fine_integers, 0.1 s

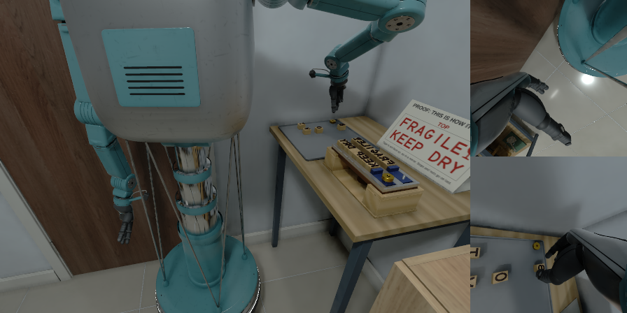R 343 -528 900, -17 -5 -98, 87 -47 -13, 18, tips 15 24 124, 15 70 125, 7 44 74. L -74 278 542, -82 -3 -57, -54 -29 79, 96, tips 15 12 123, 21 -106 124, 4 -106 125. Base. Camera -648 -204 1268, 85 8 -52, 8 -100 -3
34278,-52777,89983,-26475,-15869,2701,1825,1526,2358,12418,1493,6998,12547,655,4368,7376,-7380,27838,54185,19160,-13969,-9738,9600,1517,1200,12309,2118,-10569,12423,408,-10623,12529,0,0,0

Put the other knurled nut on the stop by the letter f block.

35322,-53012,90025,-27633,-14513,1173,1773,1457,2430,12419,1486,6966,12546,641,4406,7312,-7366,27857,54177,19160,-13974,-9739,9600,1517,1195,12311,2120,-10564,12425,409,-10618,12530,-4,2,0
